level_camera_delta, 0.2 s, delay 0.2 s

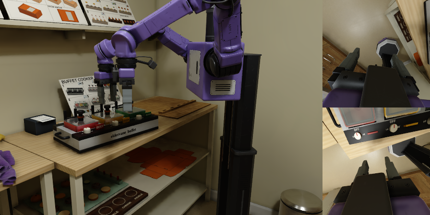R -231 241 1126, 0 100 1, 69 -1 72, 50. L -113 202 875, 0 100 0, -12 0 99, 94. Base. Camera 472, 0 24 97, 100 -1 0

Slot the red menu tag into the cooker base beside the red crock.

done
